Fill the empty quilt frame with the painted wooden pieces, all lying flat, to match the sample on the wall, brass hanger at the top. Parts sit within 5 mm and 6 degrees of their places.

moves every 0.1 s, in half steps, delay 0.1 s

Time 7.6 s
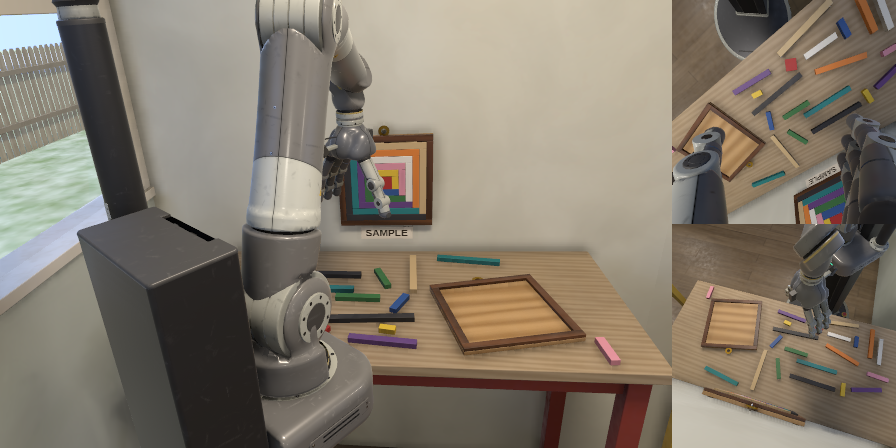C524 R503605520500600500430500572152t500408676i530590678m500590678r470590678e487505428

hold
Ri500503499r500503499
Ri500513494r500513494
Ri500520490r500520490
Ri500527483r500527483
Ri500521485r500521485
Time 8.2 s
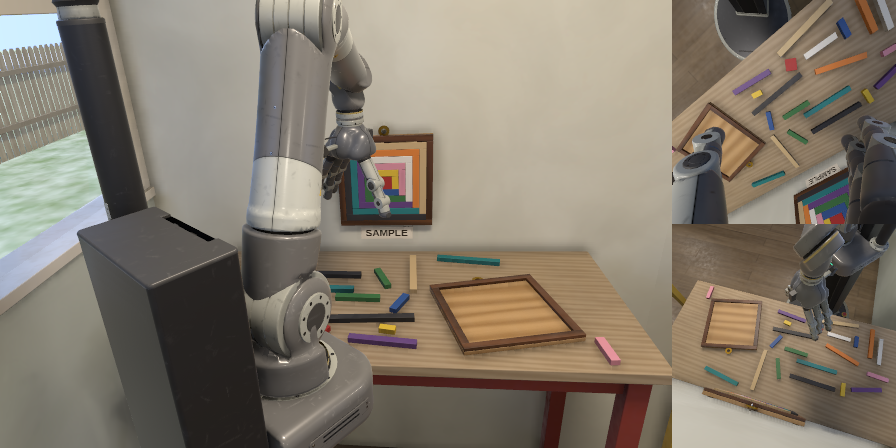C524 R503605520500600500430500572152t500408676i530606671m500590678r470606671e487505428

Ri500513490r500513490
Ri500507494r500507494
hold
Ri500501499r500501499
B505500504
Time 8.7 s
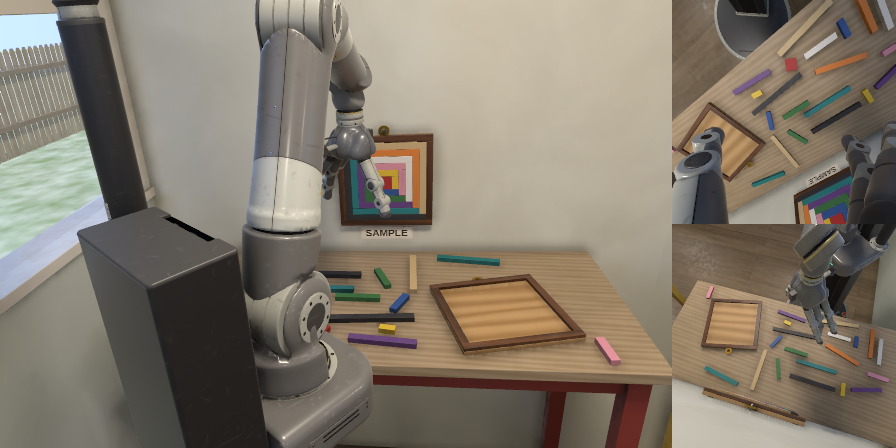C524 R503605520500600500430500572152t500407676i530624657m500590678r470624657e487505428

B518500512
B532501521
B537501525
R501502503 B532501521
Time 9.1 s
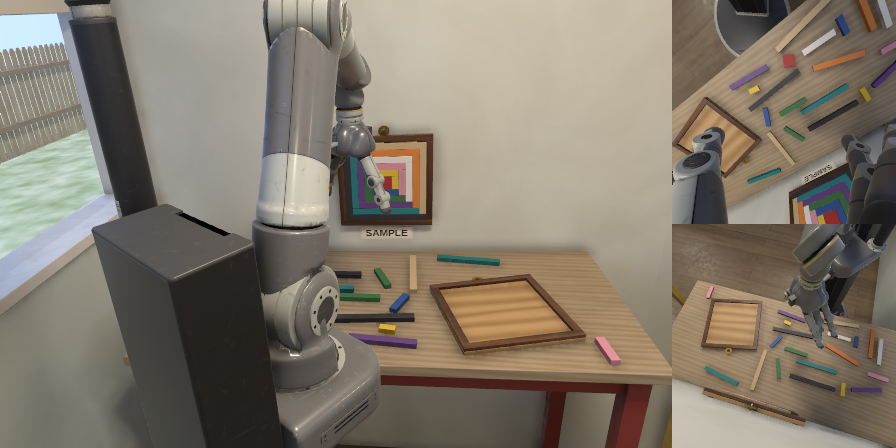C524 R503604527500600500428500569152t500407676i530625657m500590678r470625657e491505433

B518500511
hold
hold
hold
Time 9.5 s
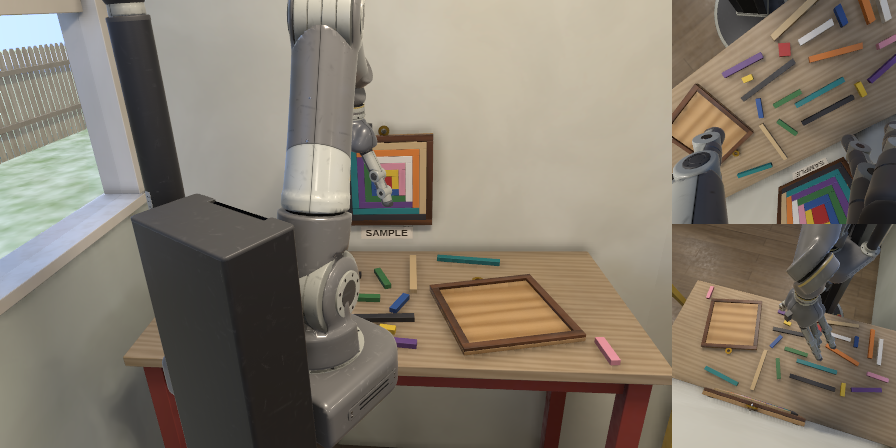C524 R504605535500600500425500566152t500407676i530625657m500590678r470625657e496505441

hold
R502500501
hold
hold
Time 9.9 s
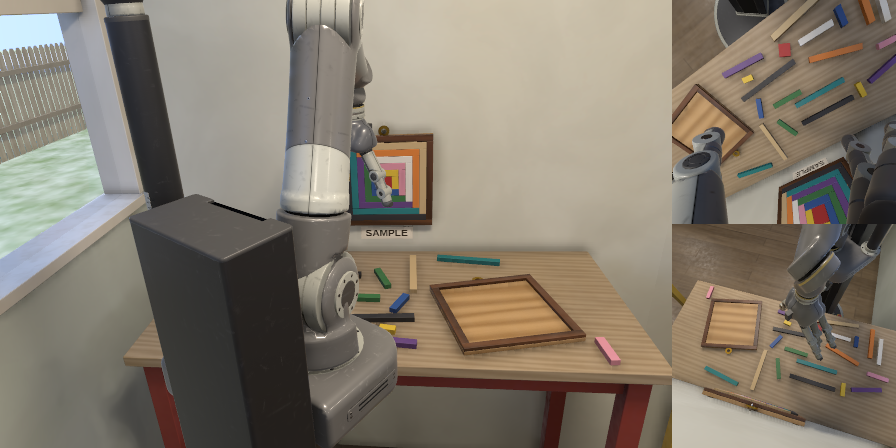C524 R504605535500600500425500566152t500407676i530625657m500590678r470625657e496505441

hold
R499500497500504500500t500506500m500494500
R500500493499508502500t500512500m500488500
R501500488501514503500t500511500m500489500
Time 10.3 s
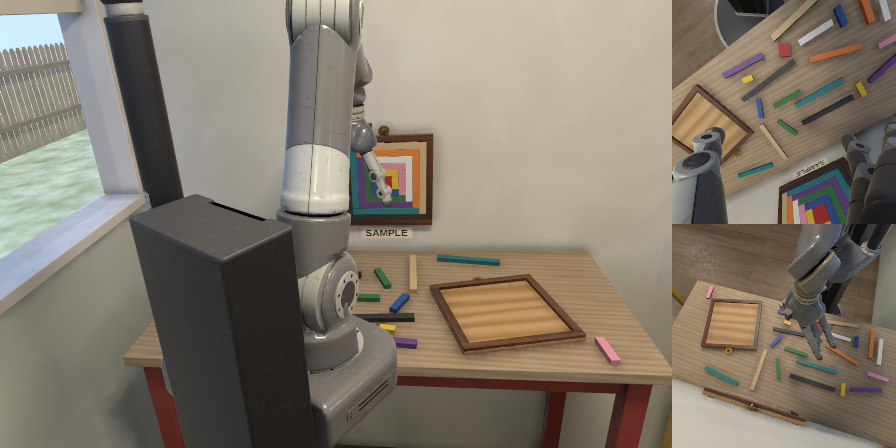C524 R504605534500600500426500567152t500409676i530625657m500588678r470625657e496505441

R502500487499520504500t500509499m500490499
R501500481499524504500t500507499m500489499
R500500478499526504500t500507500m500489500
R501504477499526504500t500507500m500488500
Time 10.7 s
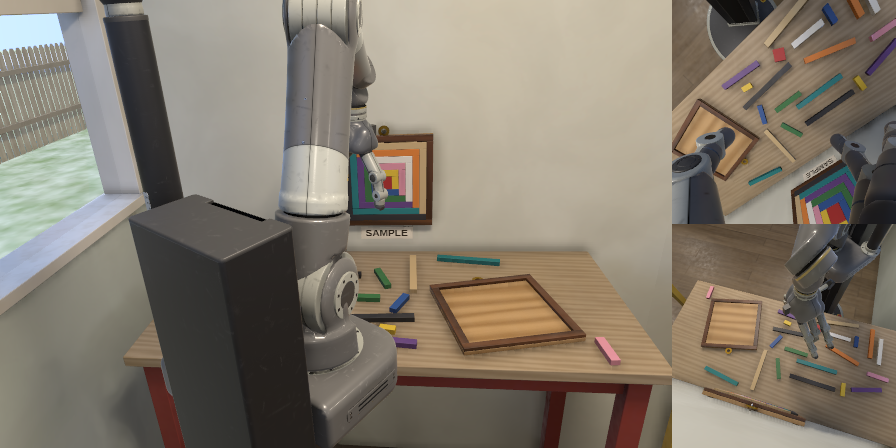C524 R504605531497600500436498577127t500422676i530625657m500572678r470625657e495504438

R501514477499524504500t500507500m500488500
R500538478499524504500t500508500m500488500
R500562478499524504500t500508499m500488500
R501586477501524506500t500509499m500488498
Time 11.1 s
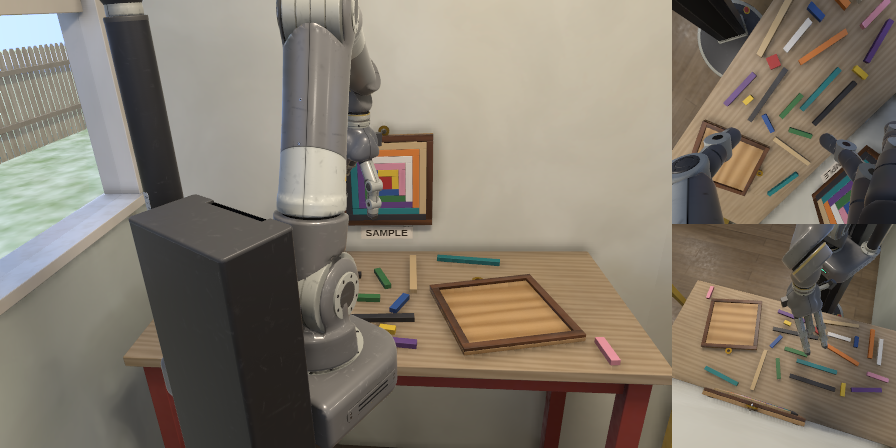C524 R504609526494600501453497588104t500430676i530625657m500558678r470625657e494503435

R501604477501524506500t500509500m500488493
R501612477501526506500t500509500m500488488
R500614478502526504500t500510500m500487485
R501614477502524504500t500510500m500489489
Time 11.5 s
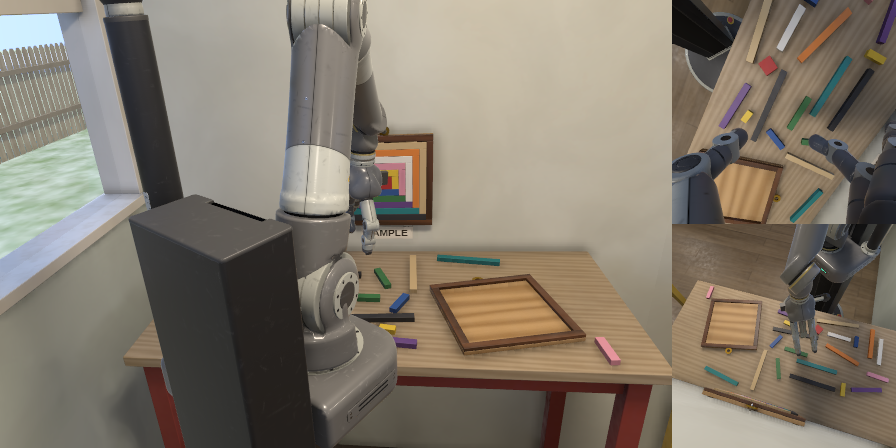C524 R504630522490599502471495595077t500440676i530625657m500541671r470625657e497505440

R500614476502524504500t500510498m500490495
R501612477504524505500t500512490m500491498
R500606478505524503500t500512486m500494499
R501590481503522502500t500512485m500495500
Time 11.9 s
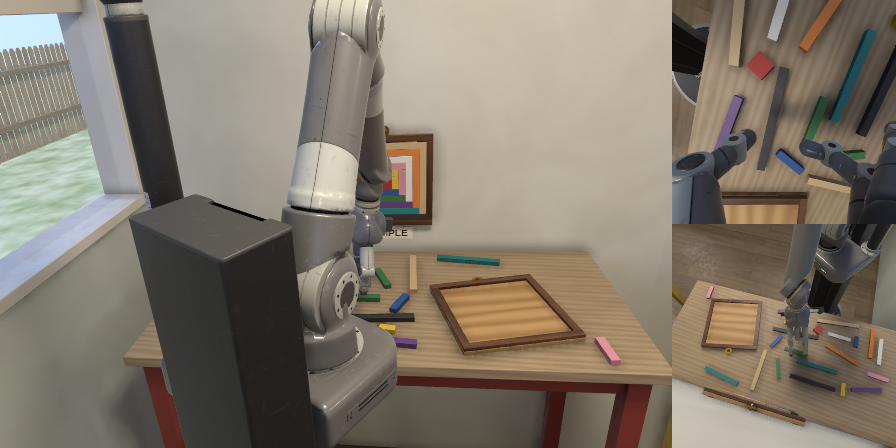C524 R504656517487599505490494599051t500453673i530625657m500527660r470625657e504510451

R498572484503518502500t500510490m500496500
R500550490503514502500t500508495
R500530493503508499500t500506499
R501512496t500505500
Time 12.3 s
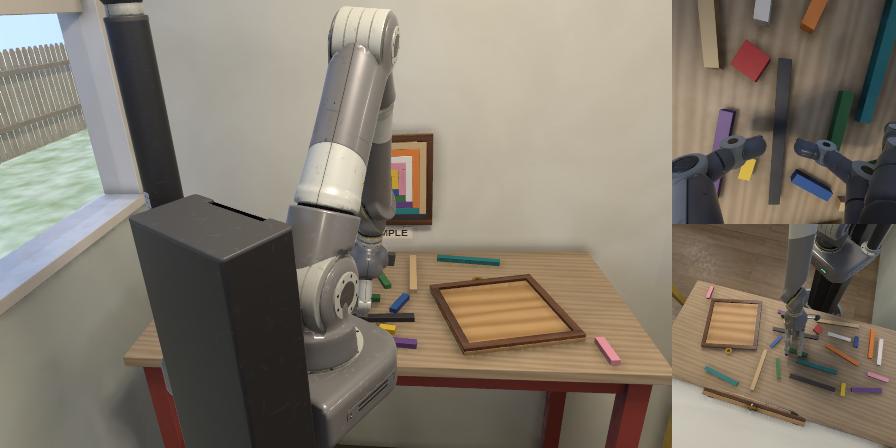C524 R504672514486599508504492600031t500468657i530625657m500522660r470625657e510517461

Rt500508501
R500500500500500500500t500504499i500499501m500496498r500499501
Rt500502500i500500499m500499500r500500499
R500502500t500502499i500499501m500496498r500499501
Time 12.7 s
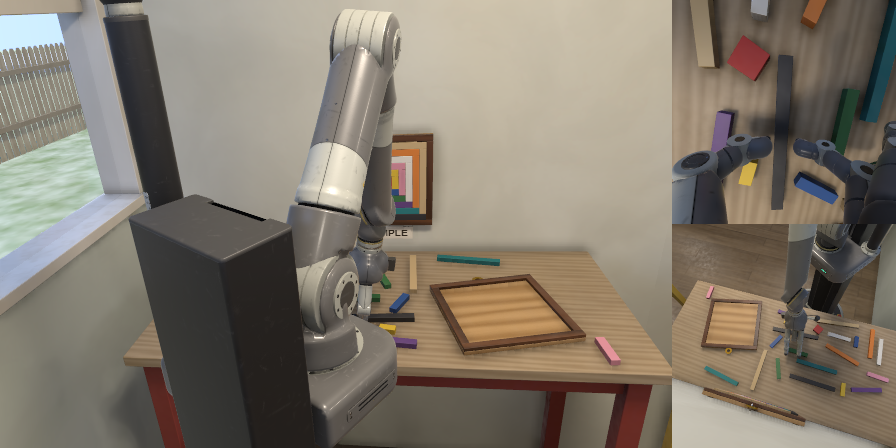C524 R504674513487599509506491599022t500475657i530624657m500520659r470624657e510517462

R500516500t500502501i500501499m500502501r500501499
R501530498502502501500t500502499i500499501m500497499r500499501
R501530498t500501500i500501500m500502501r500501500
R501518498500500500500m500502501
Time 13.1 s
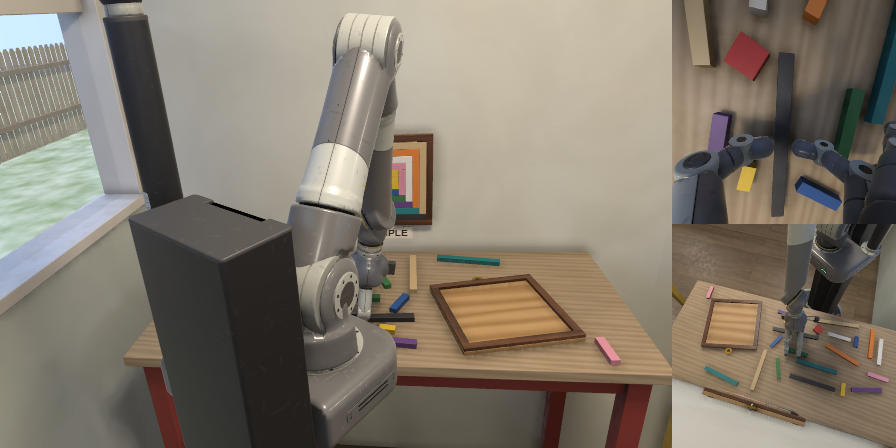C524 R504678513486599510507491599019t500476657i530624657m500518659r470624657e513520465

R500508500t500500501
R500502500
hold
hold
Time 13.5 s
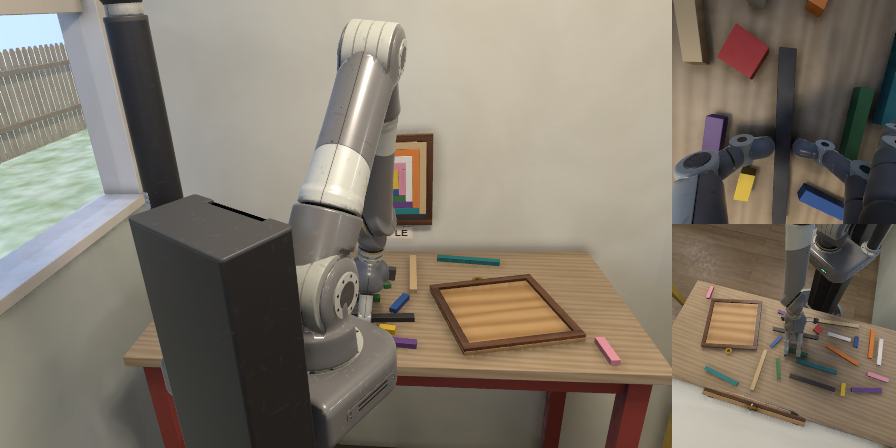C524 R504680513486599509506491599021t500476658i530624657m500521660r470624657e513521466

Rt500505500m500496500
Rt500506500m500495500
Rm500495500
Rt500504500m500495500
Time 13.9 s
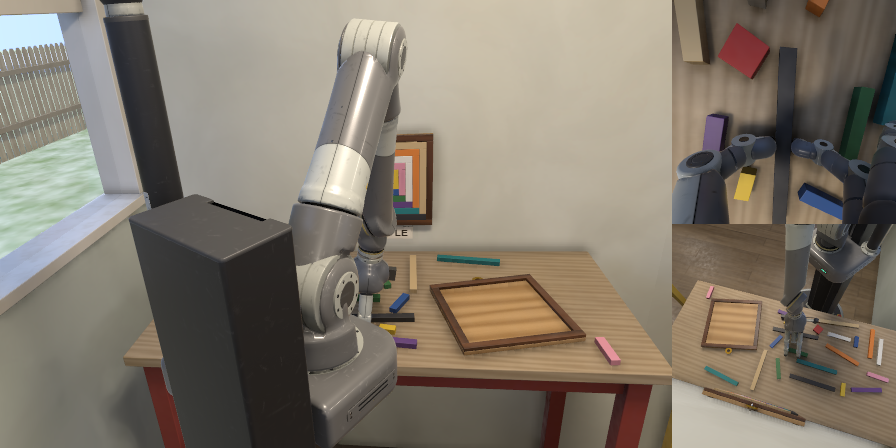C524 R504680513487599510506491599015t500480658i530624658m500518660r470624658e513521466

Rt500500499i500500499m500498499r500500499
Rt500500498i500496503m500496497r500496503
R500500500i500494505r500494505
R500494500t500503499i500496503m500496499r500496503
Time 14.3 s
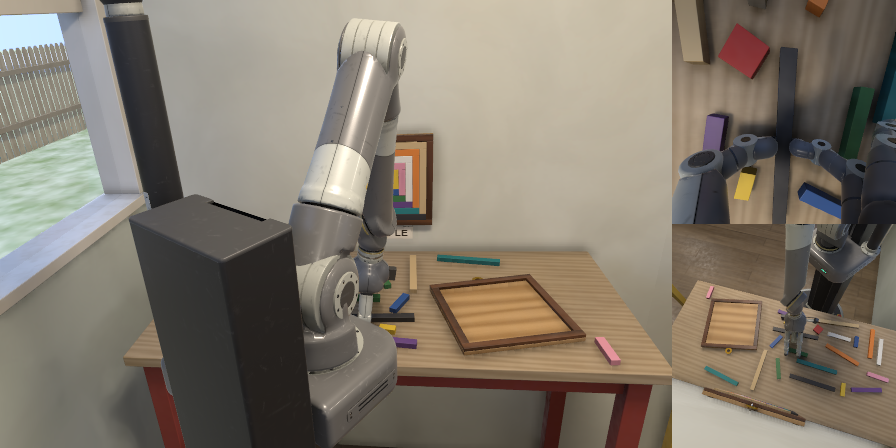C524 R504680513487599510506491599013t500480658i530618663m500516659r470618663e513521466

R500484500i500499501r500499501
R500476500i500500499r500500499
R500470500i500501499m500496498r500501499
R503470499
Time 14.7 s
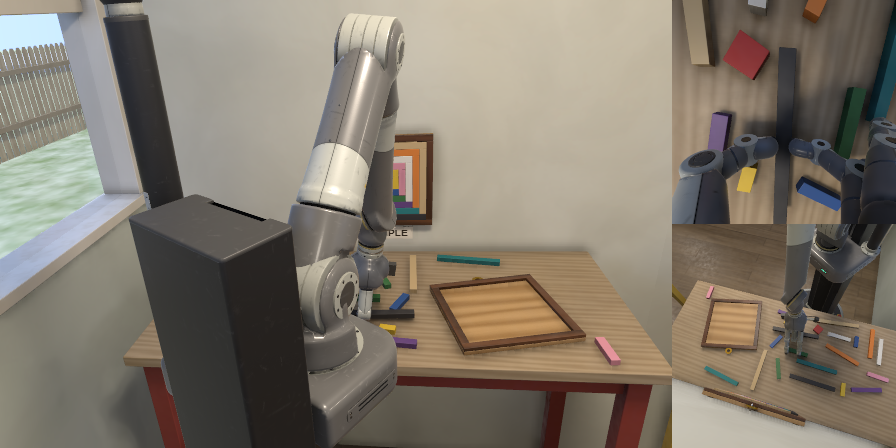C524 R504676513487599510506491599012t500481658i530613666m500516660r470613666e512519463

R509470497i500495503r500495503
R527472492499498502500
R549474485499496502500
R575482478500496500500i500495503r500495503
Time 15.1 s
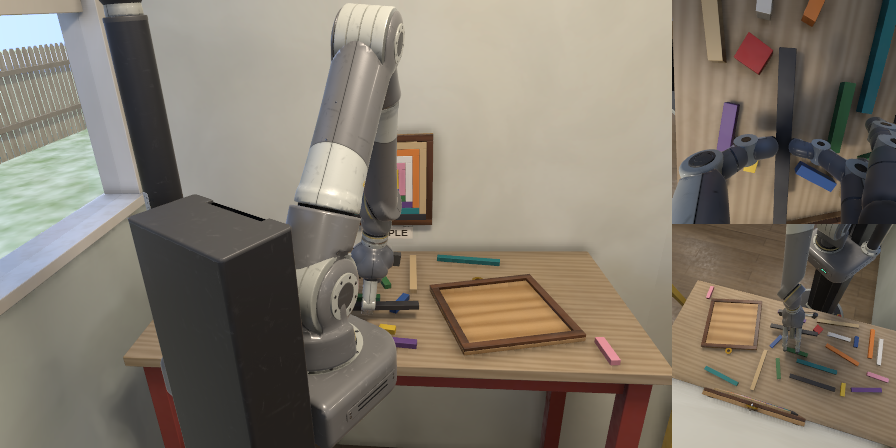C524 R508669511486599509505491600012t500481658i530609669m500516660r470609669e511515458

R594490472498496499500
R603496469497494501500
R608500469497494501500
R609500468498494499500
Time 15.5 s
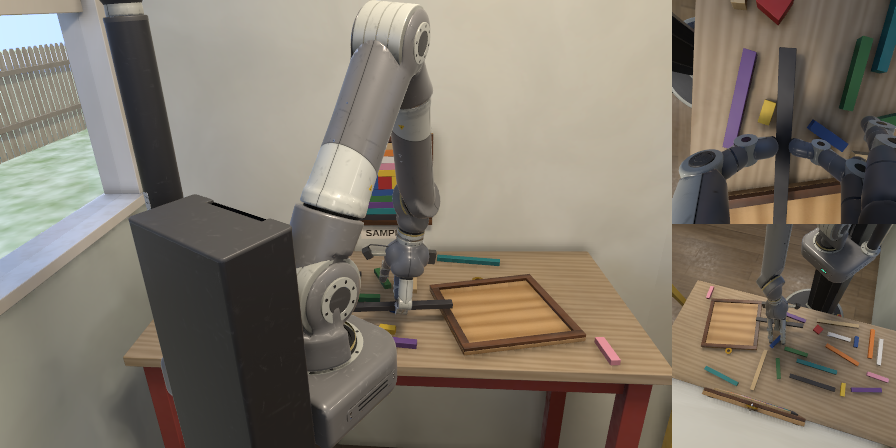C524 R529667505486599508501492600012t500481658i530605671m500516660r470605671e519515451

R609500468498494499500
R608500469
R608500469498496499500
R609500468498494499500
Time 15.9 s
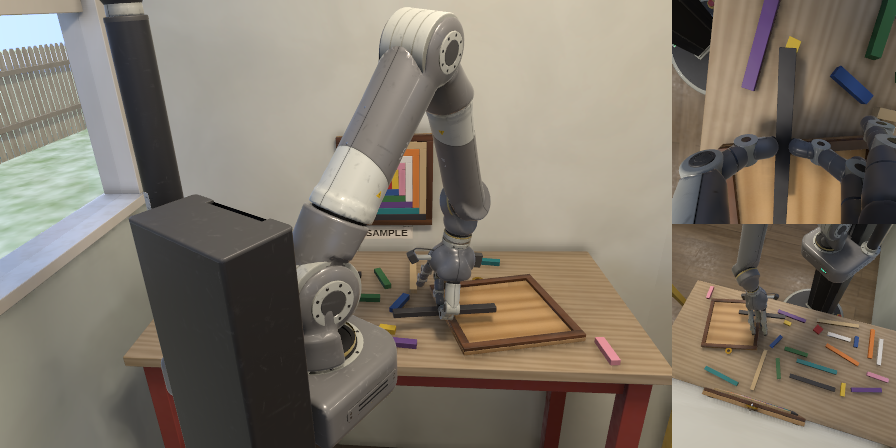C524 R556667497485599506496493600012t500481658i530605671m500516660r470605671e533519445

R609500468498494499500
R605504470498494499500
R600506471498496499500
R586508473498496499500
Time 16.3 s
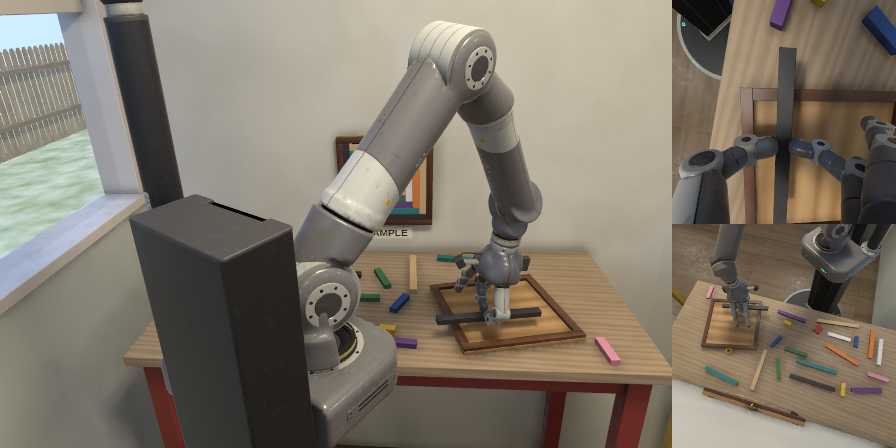C524 R576668490485599505492494600012t500481658i530605671m500516660r470605671e540523442

R569510479498496499500
R545510487
R527508492
R512502496501498498500
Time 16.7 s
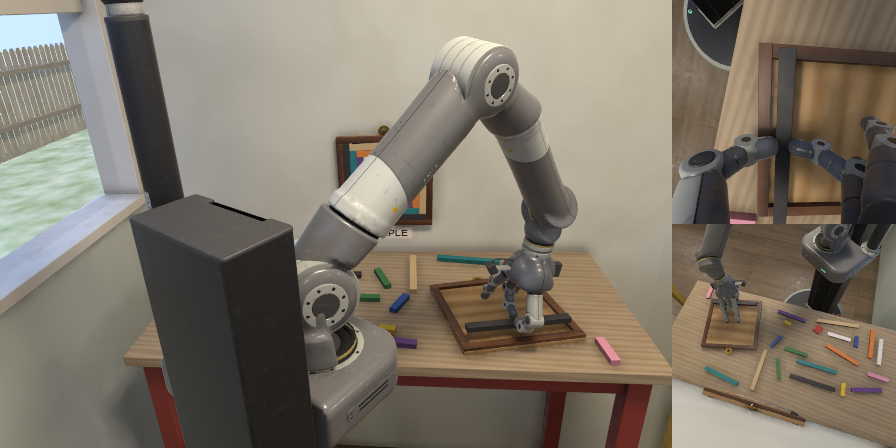C524 R590670486485599504490495599012t500481658i530605671m500516660r470605671e548529440

hold
hold
hold
R500508500499502497500
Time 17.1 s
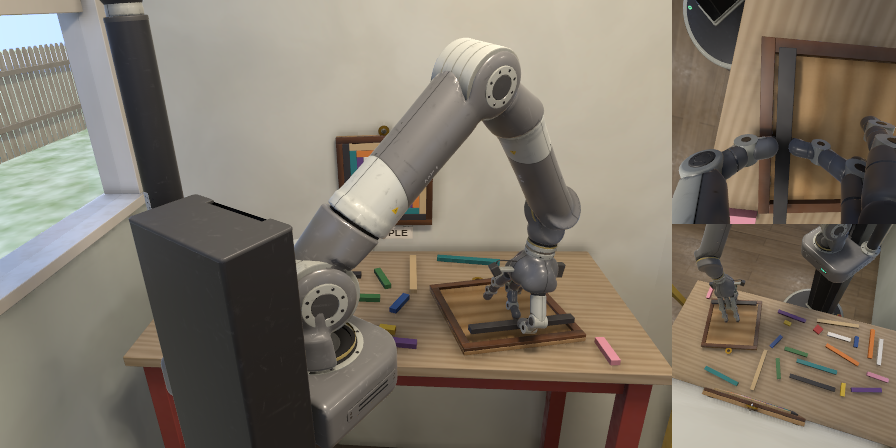C524 R591670486485599504489494599012t500481658i530605671m500516660r470605671e549530440

R499516497
R499518497499500497500
R501516496501500496500
R498510496
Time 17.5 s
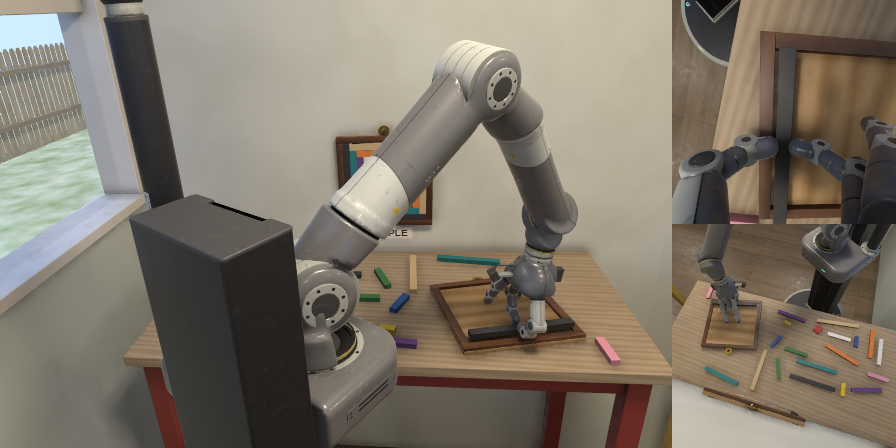C524 R591673485487599504490495599012t500481658i530605671m500516660r470605671e549531441

R494504498
R494500498
R496500499499500502500
R498502499499500504500
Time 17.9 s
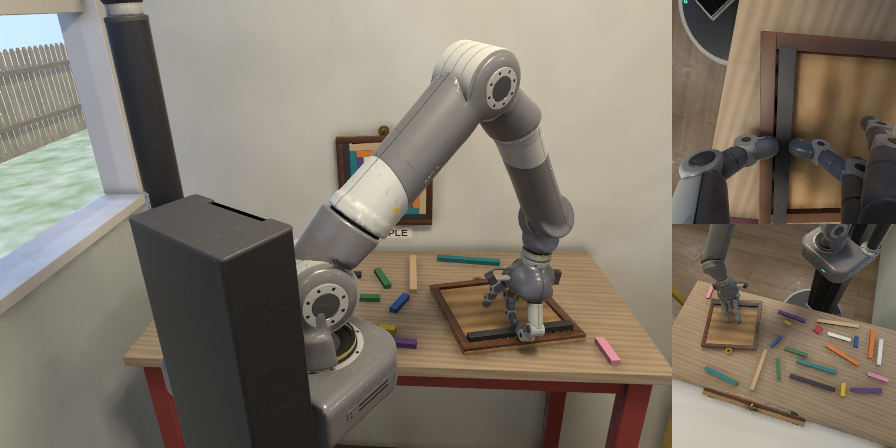C524 R590674485488599504490495599012t500481658i530605671m500516660r470605671e549530441

R500506500500500507500
R501508498
R501508496
R501506496
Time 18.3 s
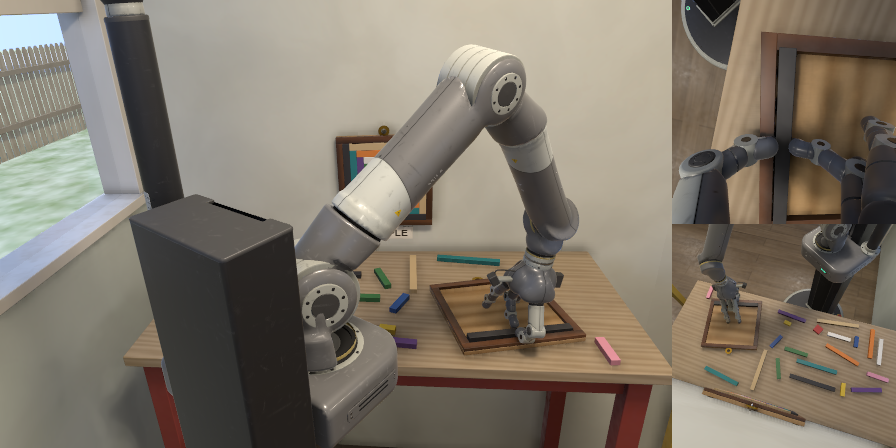C524 R590676485485599504490495599012t500481658i530605671m500516660r470605671e551532441

hold
hold
Rt500502499m500496498
Rt500501500m500499500
Rt500499500m500501500
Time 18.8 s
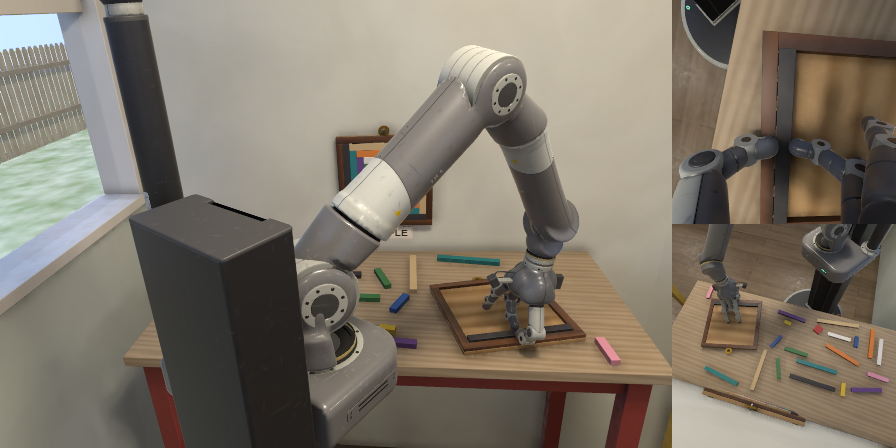C524 R590676484485599504490495599012t500481658i530605671m500516660r470605671e551533440

Rt500497500m500502500
Rt500496500m500504500
Rt500496500m500504500
hold
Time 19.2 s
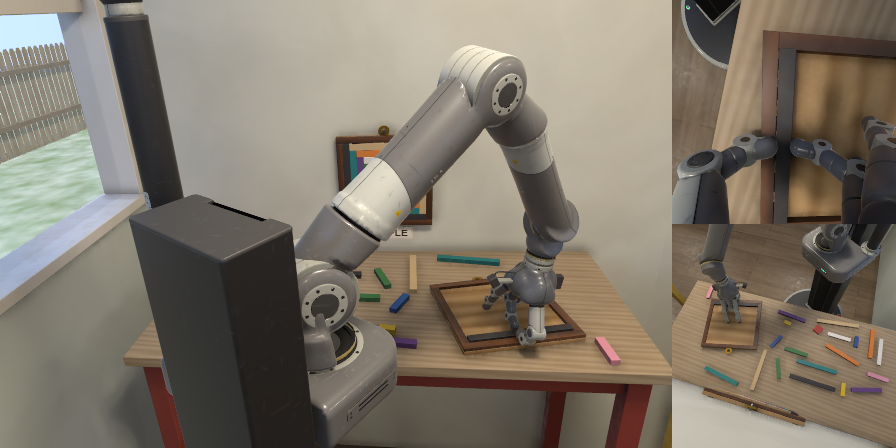C524 R590676484485599504490495599016t500479658i530605671m500518660r470605671e551533440

Rt500497501
R500498500
R500486500
R499472502i500502499r500502499
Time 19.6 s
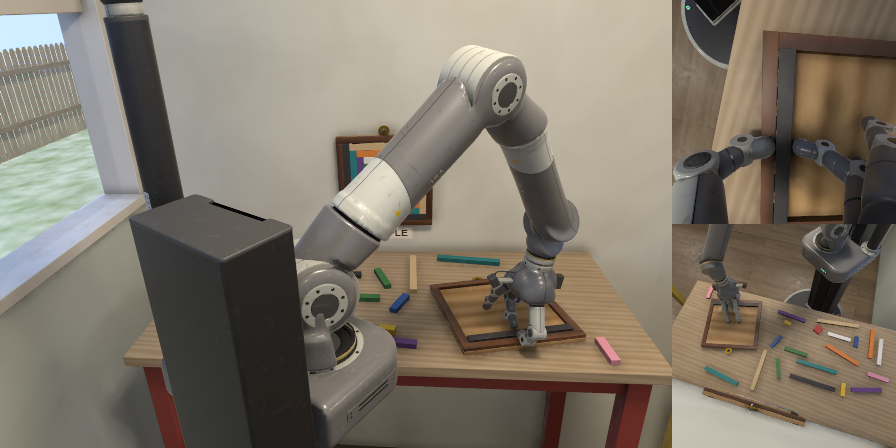C524 R590676484485599504490495599021t500476658i530605671m500521660r470605671e551533440

R490464508500502500500t500501500i500511493r500511493
R476466518i500514490r500514490
R455478535500502500500i500513490r500513490
R437488549500504500500i500509493r500509493
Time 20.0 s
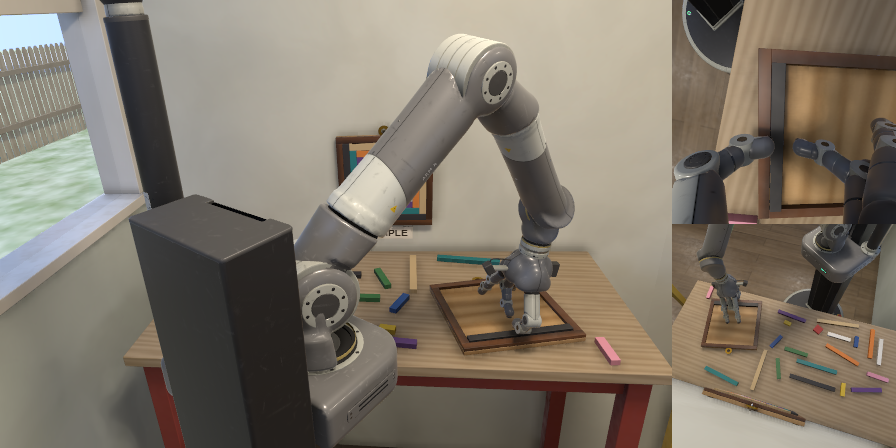C524 R585668488485599504491494599021t500477658i530618662m500521660r470618662e546527441

R420496562500506500500i500506495r500506495
R410498569500506500500
R404500570502506501500
R406500571502506501500i500501499r500501499
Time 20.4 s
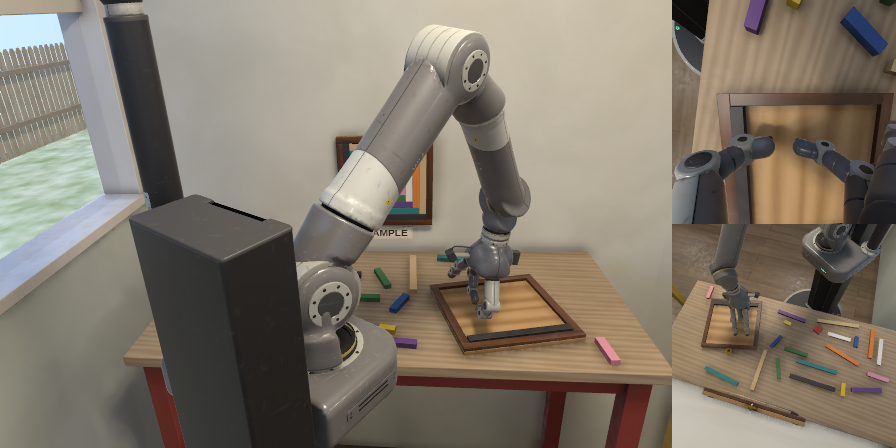C524 R568668501485599505495494600021t500477658i530624658m500521660r470624658e540525446

R407498570
R406500571500504500500
R405500573503506499500
R406500571503506499500
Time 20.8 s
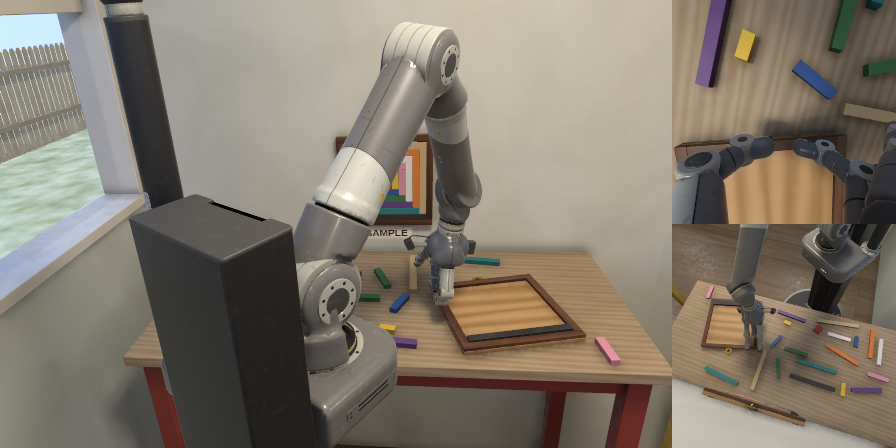C524 R548668517486599506500494600021t500477658i530624657m500521660r470624657e531524455

R405498569502506501500
R406498571502504501500
R406500571503504499500
R406500571503506499500
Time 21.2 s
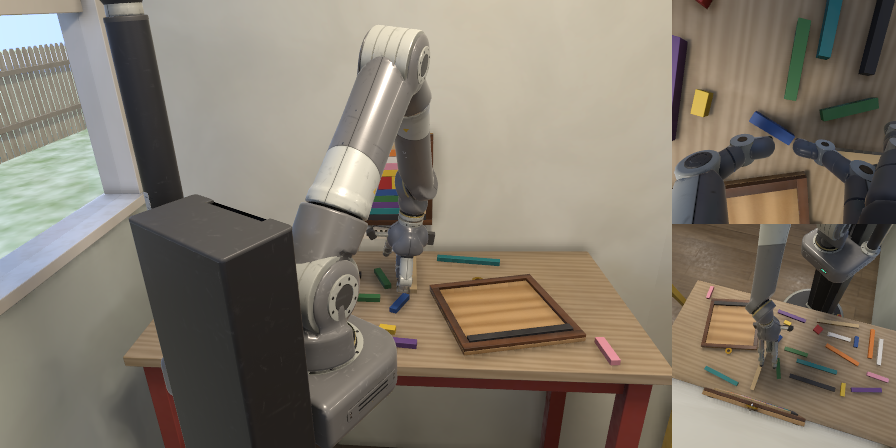C524 R527668533486599507504493600021t500477658i530624657m500521660r470624657e522524465

R406498571502506501500
R406500571502504501500
R407500570503504499500
R406500571503506499500
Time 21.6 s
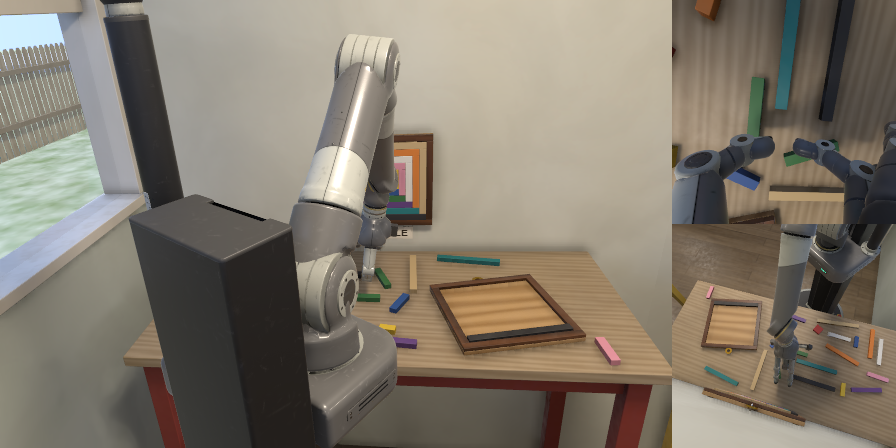C524 R504668552486599509508492599021t500477658i530624657m500521660r470624657e508528477

R407504570503506499500
R412510566503504499500
R426520556502504501500
R441526544502504501500
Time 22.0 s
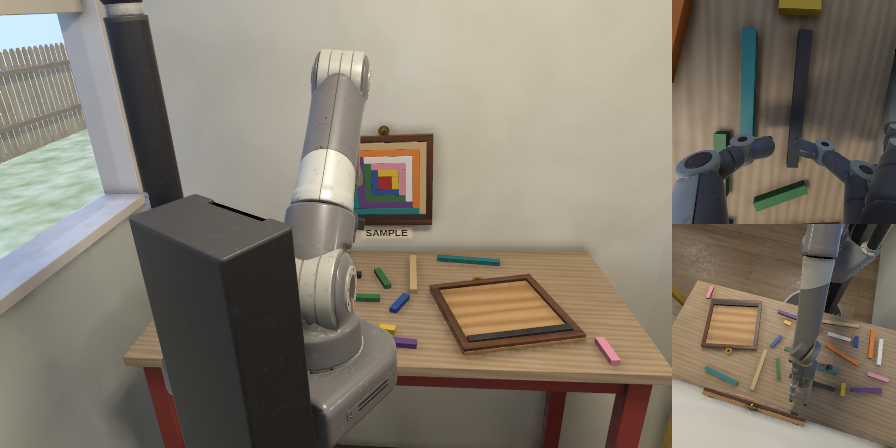C524 R487669565487599510512492599021t500477658i530624657m500521660r470624657e500533484

R460522531
R476514518503502499500
R490506508
hold
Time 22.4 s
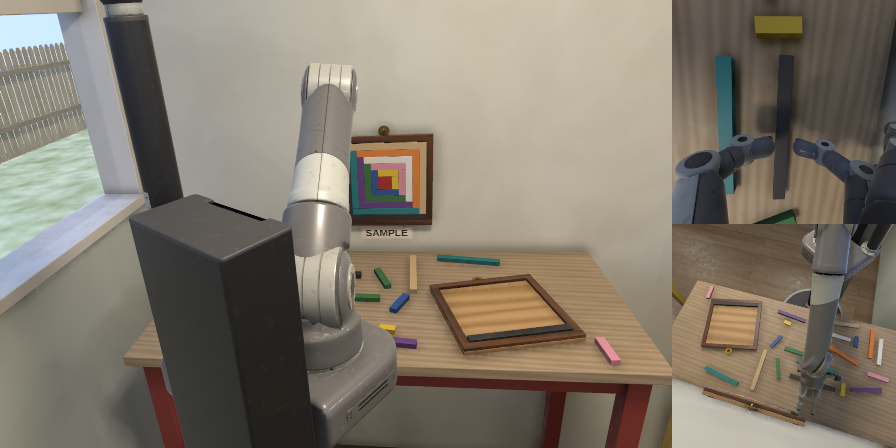C524 R479674571487599510514492599021t500477658i530624657m500521660r470624657e494539490

hold
R501498498500500500500
hold
hold
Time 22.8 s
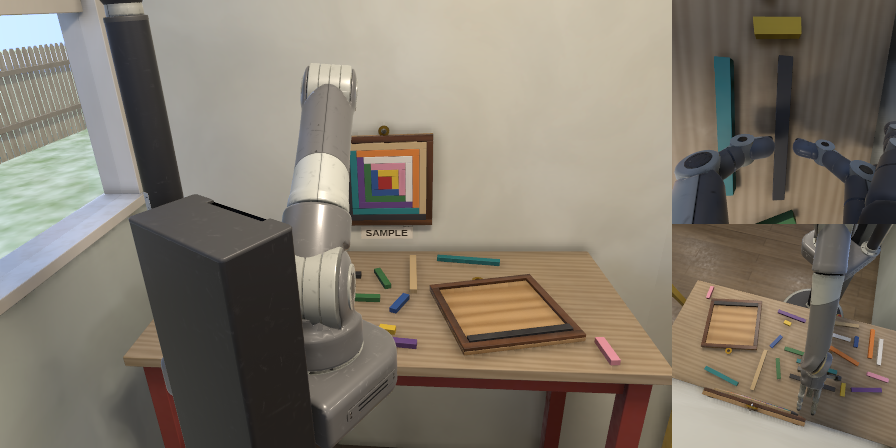C524 R479674571487599511514491599021t500477658i530624657m500521660r470624657e494539490

R499516502
R497530501
R497530501
R500518500
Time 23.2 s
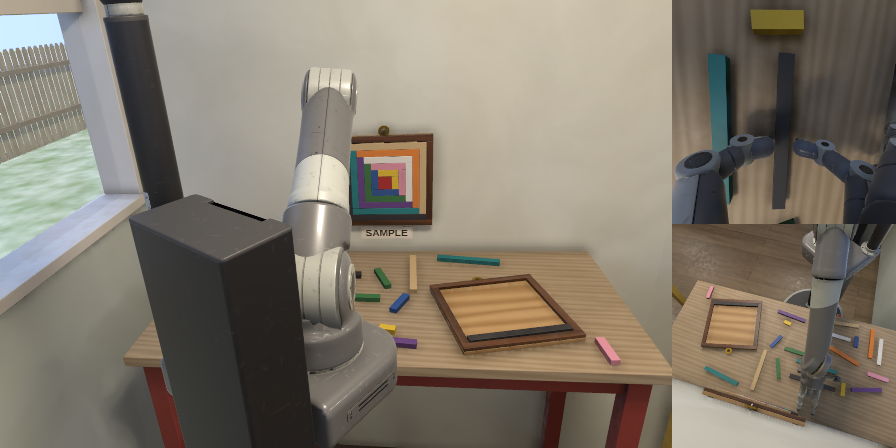C524 R479678571487599510514492599021t500477658i530624657m500521660r470624657e494541492

R501508498
hold
hold
Rt500504500m500495500
Rt500505500
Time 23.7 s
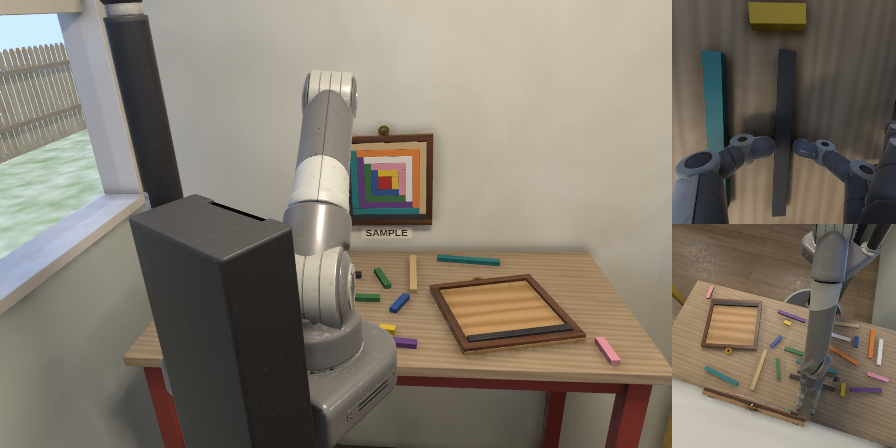C524 R479679571487599511514491599021t500477658i530624657m500521660r470624657e494543493

Rt500505500m500495500
Rt500504500m500495500
R500498500t500499499m500498499
R500492500t500501498i500495504m500495497r500495504
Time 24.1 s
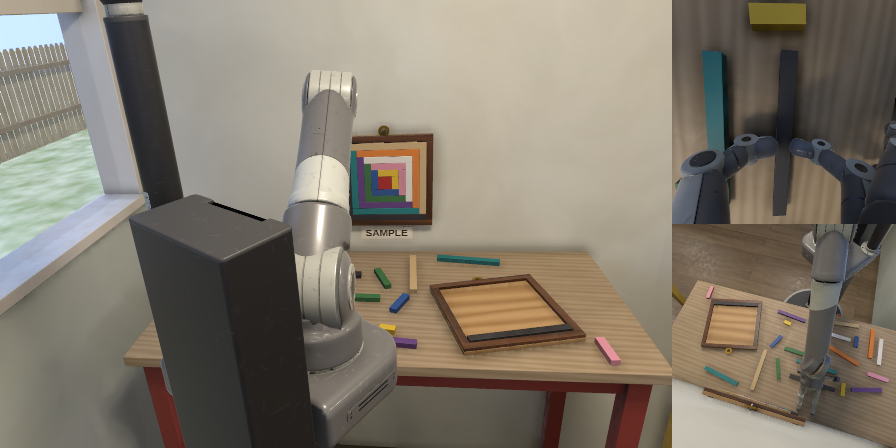C524 R479679571487599511514491599012t500481659i530624657m500516661r470624657e494543493

R500486500i500493506m500496497r500493506
R500476500t500503499i500492506m500496498r500492506
R501470498i500492506r500492506
R502470497500498500500i500492506r500492506
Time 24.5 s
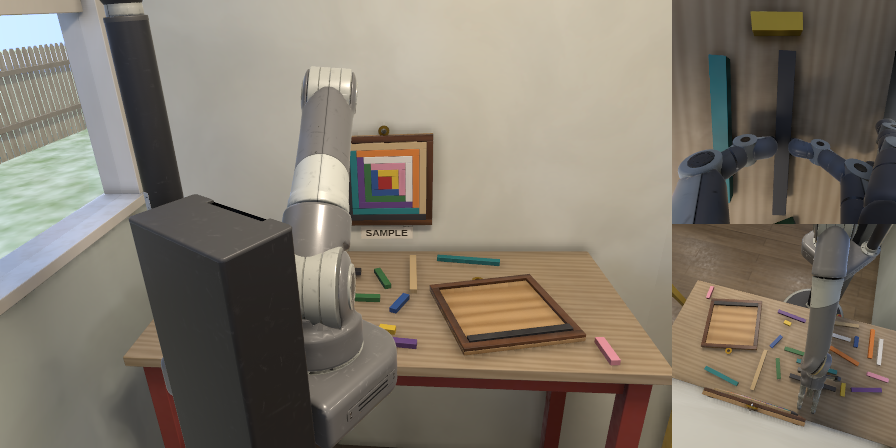C524 R479675571487599511514491599012t500480658i530617663m500515660r470617663e494541491

R506472495500494500500i500493505r500493505
R525472485500482500500i500493505r500493505e514480483
R545472473500468500500e533478476
R565480457500458500500
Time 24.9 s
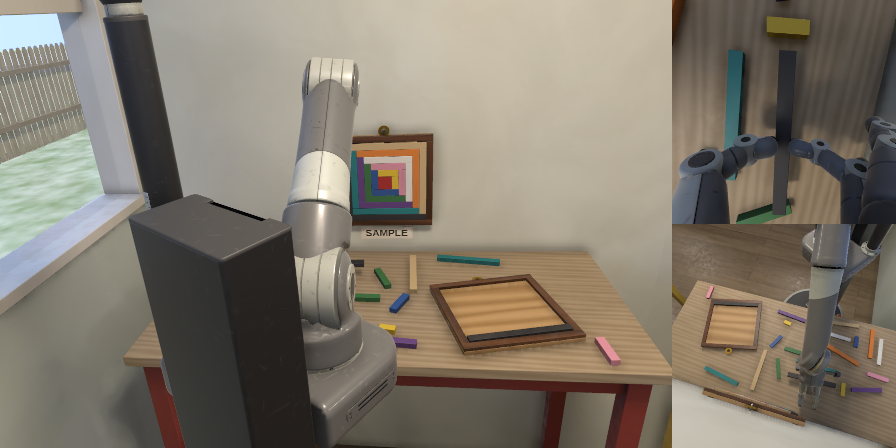C524 R482669569487599510504491599012t500480658i530608669m500515660r470608669e495537488

R582490447500450500500
R589498440497446501500
R593500437497446501500
R593500437497446501500
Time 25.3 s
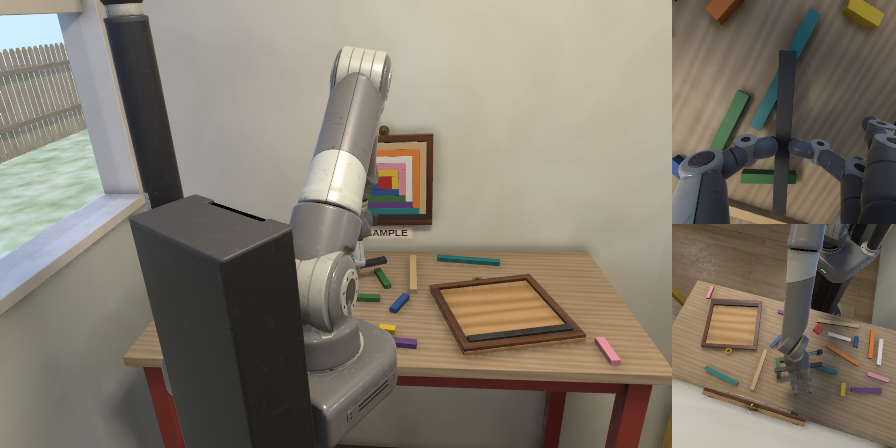C524 R500667556484599504466491594012t500480658i530606671m500515660r470606671e509533481

R593500437497446501500
R593500437498448499500
R593500437498448499500
R593500437498446499500
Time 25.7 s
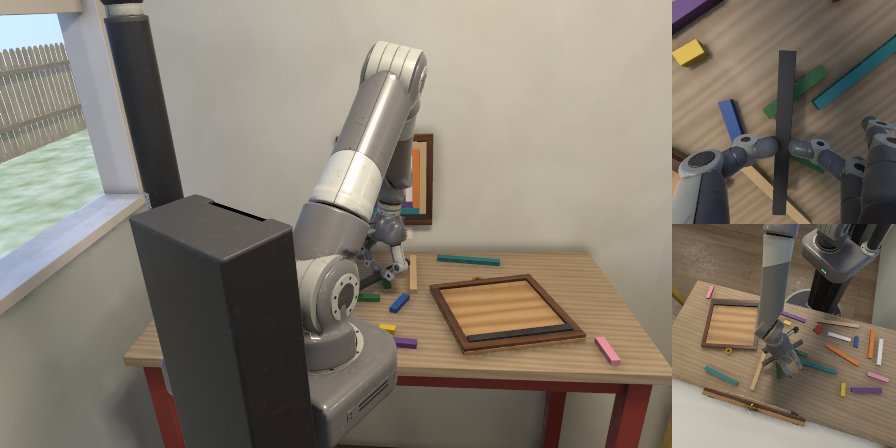C524 R520667542484599497431491572012t500480658i530606671m500515660r470606671e522531473

R590500438497446501500
R591500436497446501500
R590500438500446500500
R589502440500446500500
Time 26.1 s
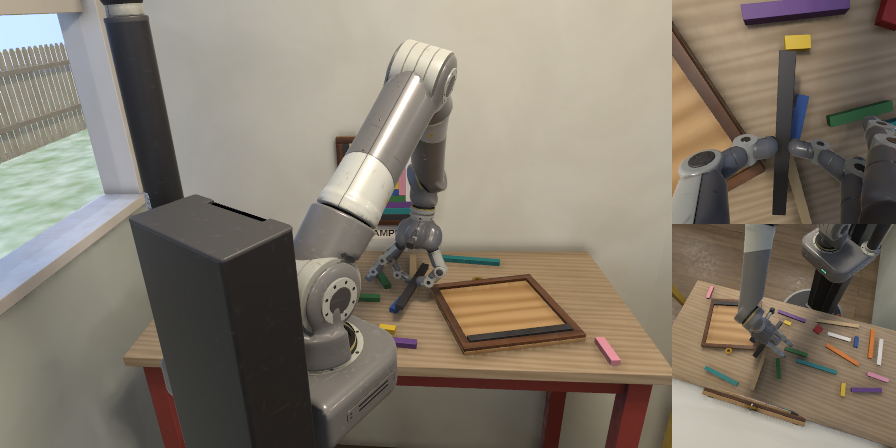C524 R540667528487599490408491538012t500480658i530606671m500515660r470606671e533531465

R585504442498448499500
R574510451499452497500
R559512460499460497500
R538510473498472499500
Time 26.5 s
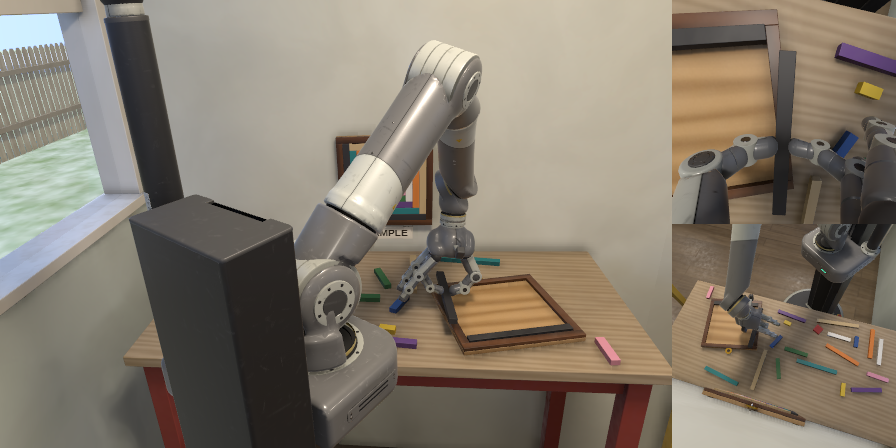C524 R558669515492599487400492500012t500480658i530606671m500515660r470606671e540532457

R523508484498482499500
hold
R503500499
R500498500
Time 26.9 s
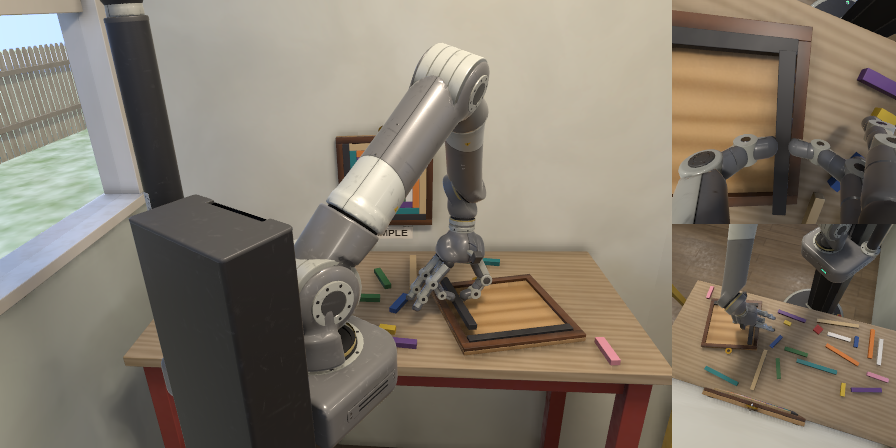C524 R562670512494599485401492489012t500480658i530606671m500515660r470606671e543533456

hold
R500502500
R500512500498500499500
R498522499496500499500
R496516495
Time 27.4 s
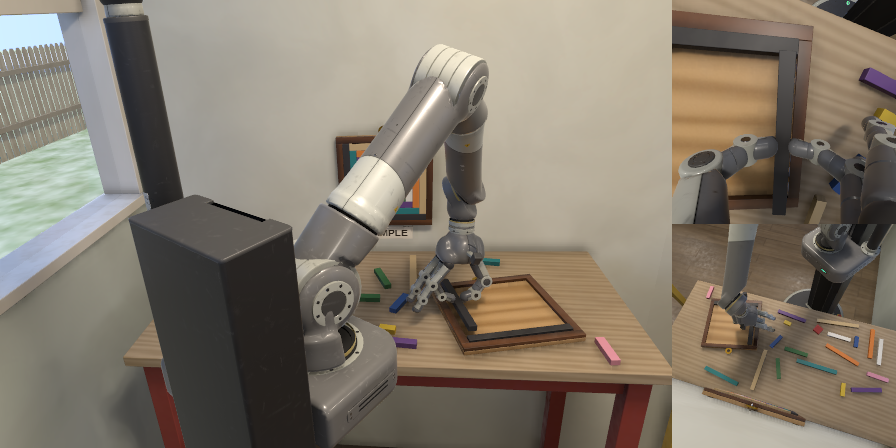C524 R562672512494599484401492489012t500480658i530606671m500515660r470606671e543533457

R494506491
R497504493
R498508499
R497512501
